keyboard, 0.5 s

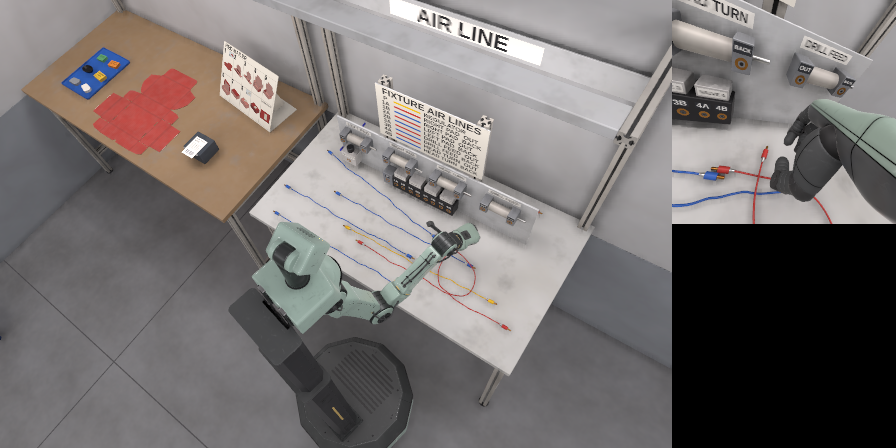R 219 1815 945, -8 97 23, 89 -3 45, 12, tips 22 35 129, 23 79 131, 8 52 90, -13 48 80. Base. Camera 1925, -13 86 50, 99 15 0

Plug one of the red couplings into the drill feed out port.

> d3 f17 w11 i4 e19 j2 x1
